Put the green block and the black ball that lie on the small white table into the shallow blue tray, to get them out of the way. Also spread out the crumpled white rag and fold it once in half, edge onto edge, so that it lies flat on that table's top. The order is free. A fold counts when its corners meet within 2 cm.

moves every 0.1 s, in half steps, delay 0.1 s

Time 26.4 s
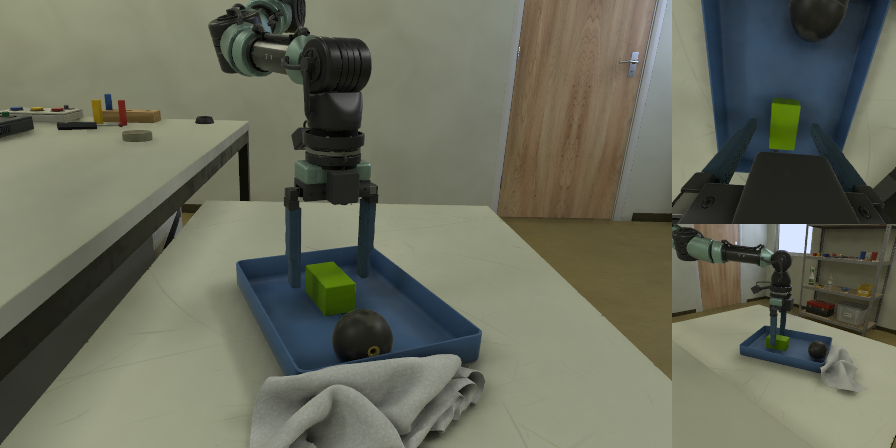C518 R501566395499600500408500461080e464496460

R491512521500502498500e463508507
R483524542
R479526553
R479520555
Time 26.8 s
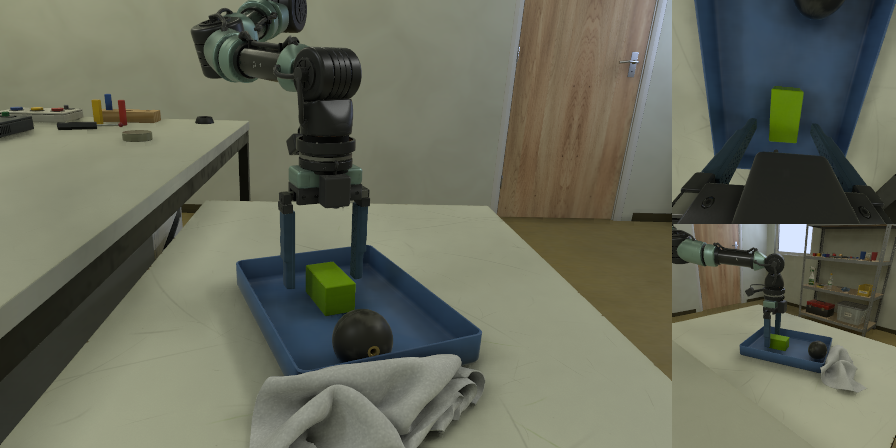C518 R499569401500600500407500462080e457498461

R479510553
R480504549500500500500
R483500541
R486500532e470502514
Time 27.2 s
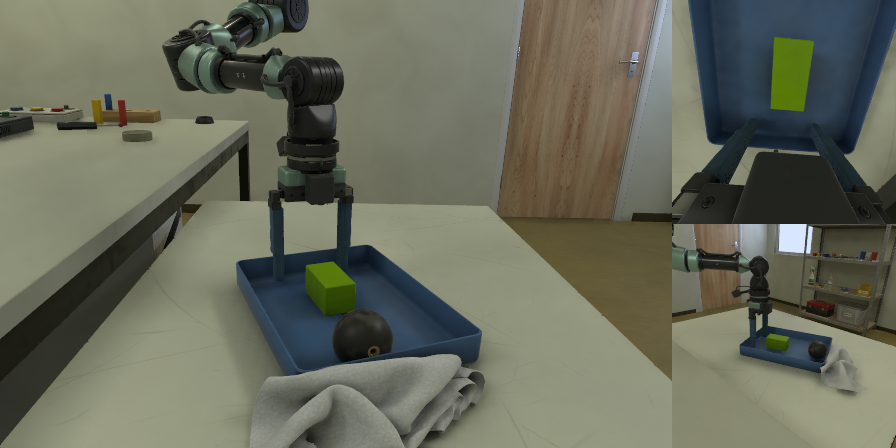C518 R494571413500600499407500462080e442504468

R488502536
R488500546504498501500
R486500562
R483500573504498501500
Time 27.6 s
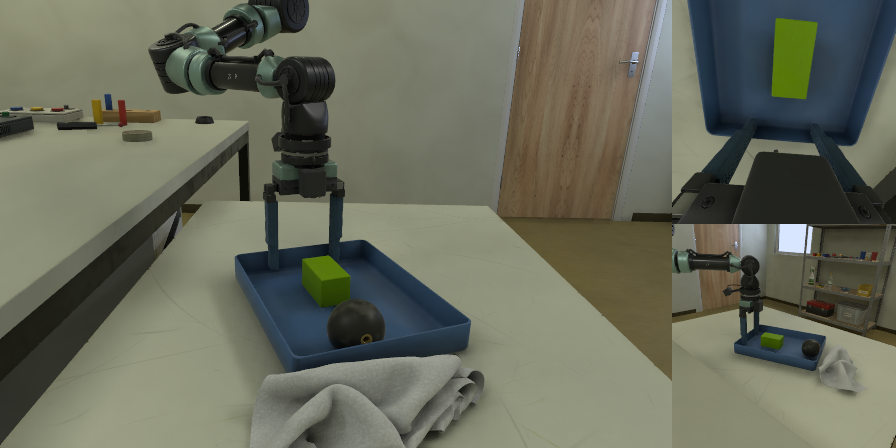C518 R491571423500600500408500462080e435505473

R484502577506496503500e462508531
R484502577506496503500e465504529
R482500577506498503500
R482500577506498501500
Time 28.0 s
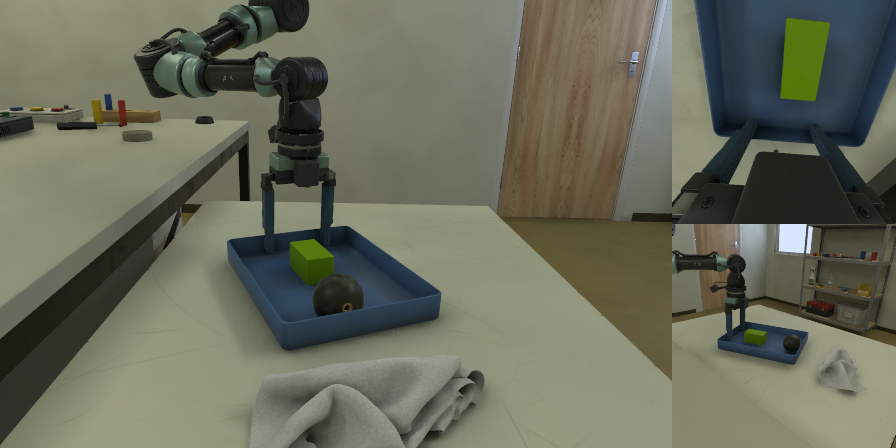C518 R488571438498600504409499460080e428507478

R483500575506496501500
R484502577506496503500
R484500577506498503500e472502532
R484500577506498501500
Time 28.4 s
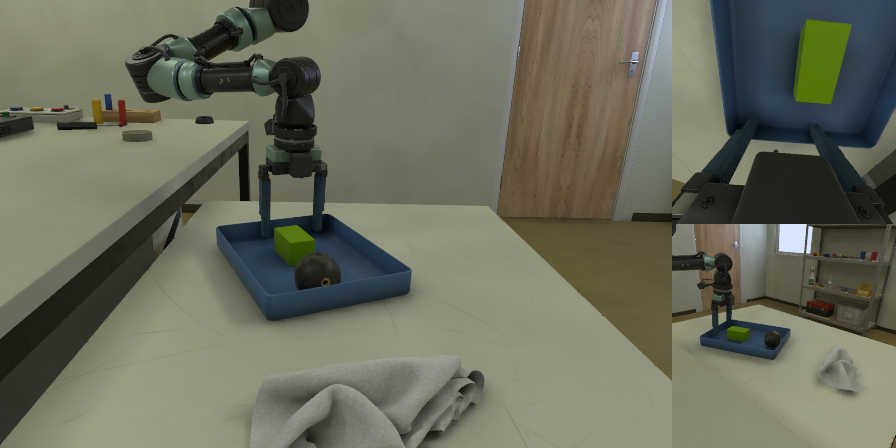C518 R484571457496600508410500457080e420509488

R484500577506496501500
R484500577506496503500
R484500577e474490530
R483500575504498501500e470470520
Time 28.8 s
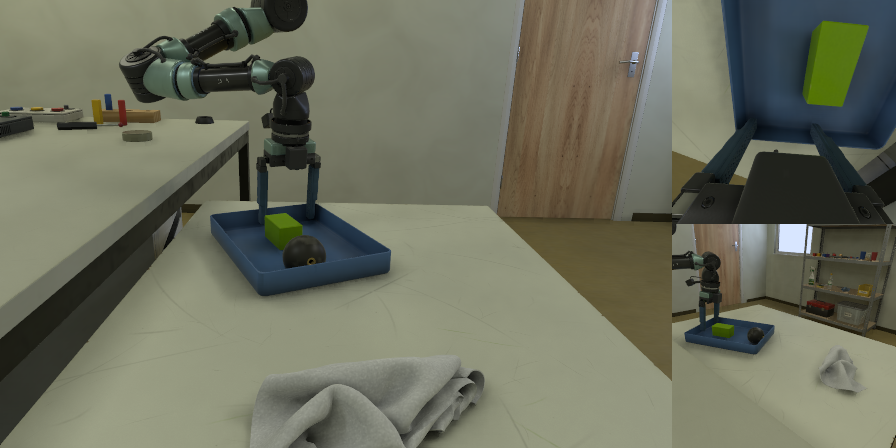C518 R480571475494599511411500455080e414509496

R484500567506496503500e478476515
R487500556508498503500e488488514
R490502548508498503500
R489502542511498505500
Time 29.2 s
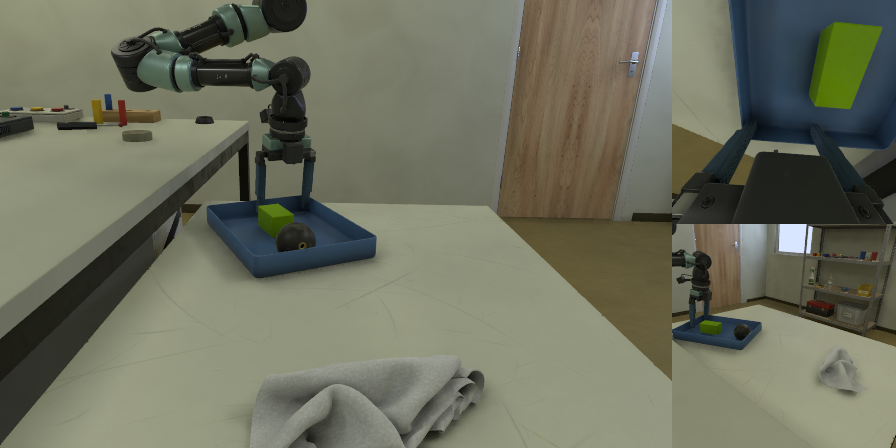C518 R477571487492598515412500453080e410506499

R491500537511500505500
R494500531509500505500
R496500519506500503500
hold
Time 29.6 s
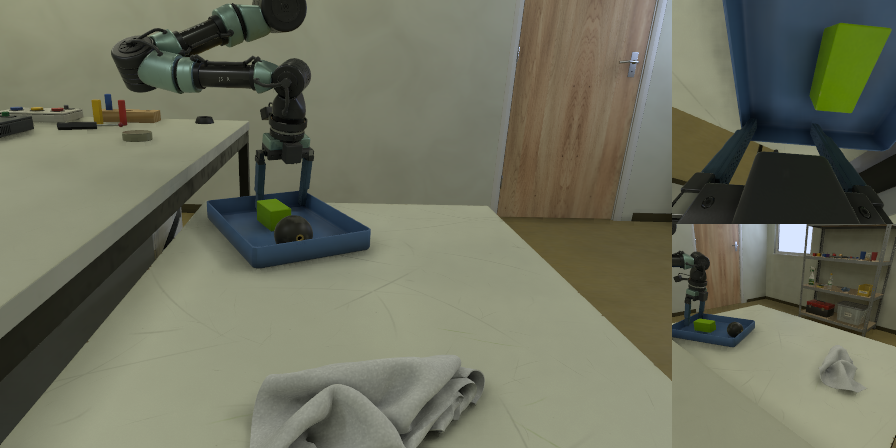C518 R476571494489597522412500453080e410506500

hold
hold
R503476490e499470478
R509454475500498498460e501454464
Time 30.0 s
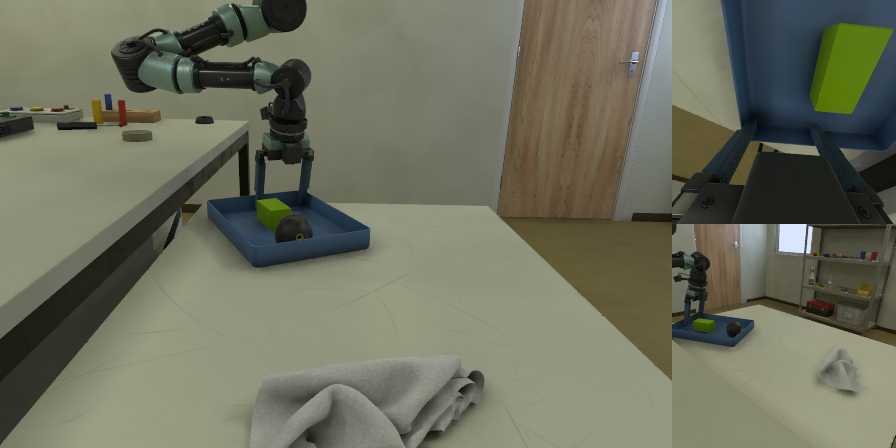C518 R476571494489597522412501453080e410506500

R522452455491498493460e506468469
R538460437481500490460
R549478427474500489467
R555500424474500487500
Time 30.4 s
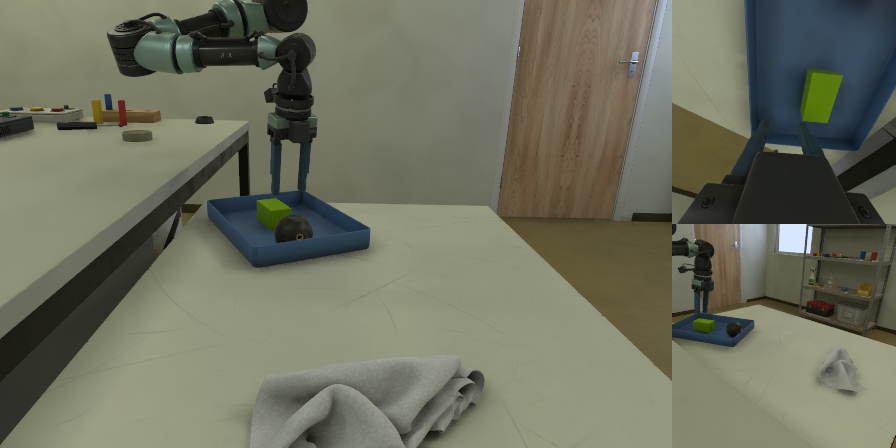C518 R483561480495599510412500452028e413499490

R550522433481500490500
R542536448489500493500
R534540469
R531538488
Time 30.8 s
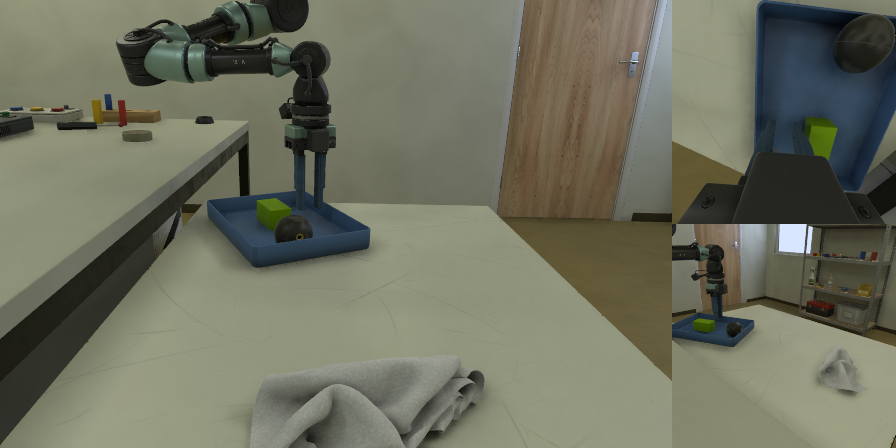C518 R492566469500600501412500452024e418503486

R531524504498500500500
R532508516
R537500521
R539500523
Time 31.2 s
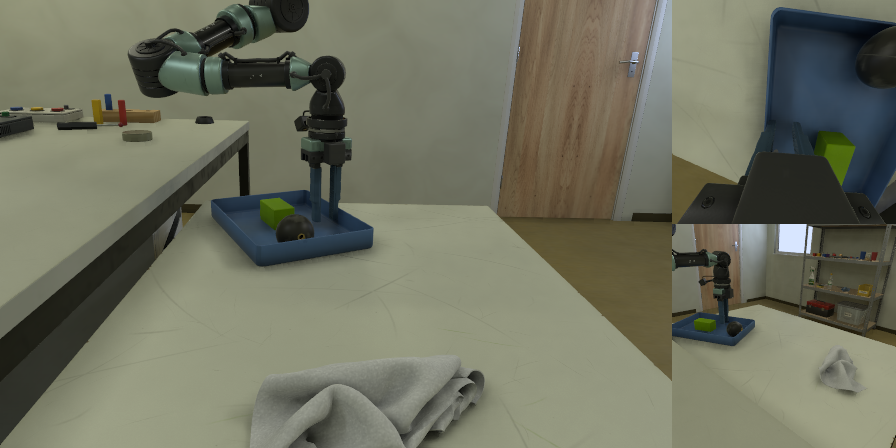C518 R500571471500600500412500452024e426508481

R537500521
R533500518
R519500510
hold
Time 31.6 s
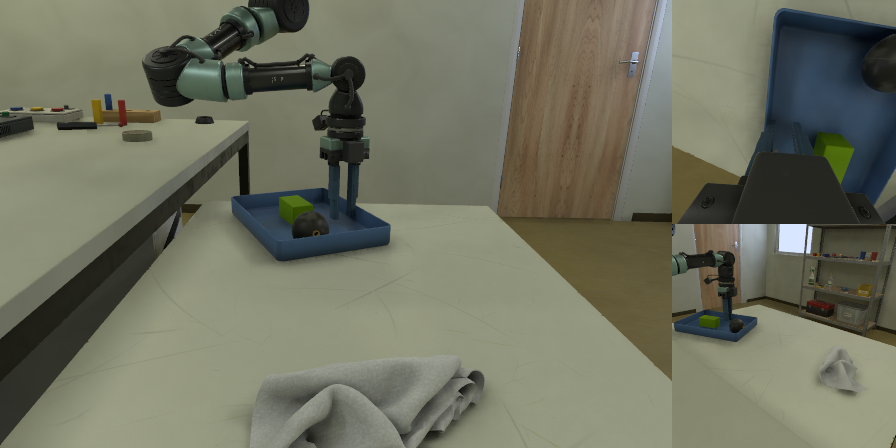C518 R507571475500600500412500452024e432510477

hold
hold
R498472498e497482492
R495440495500500500524
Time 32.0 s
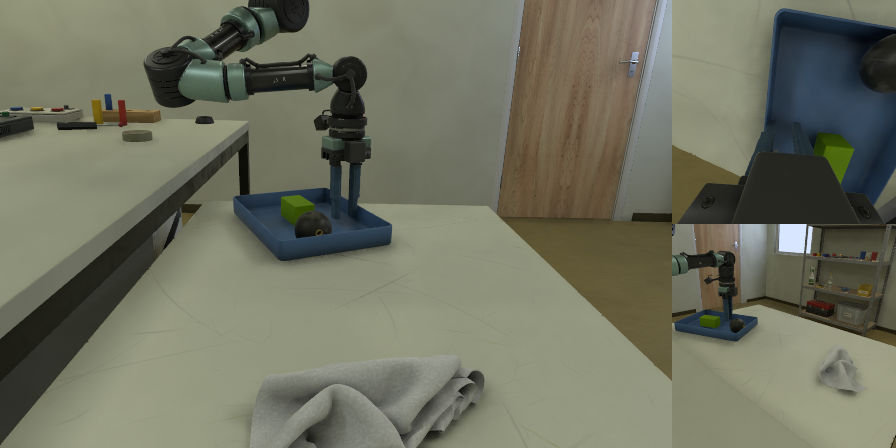C518 R507570475500600500412500452024e432510478

R494420483e493450479
R494412467500502498500e493428475
R500428437496504497500e497440480
R509450412492506497500e506462483
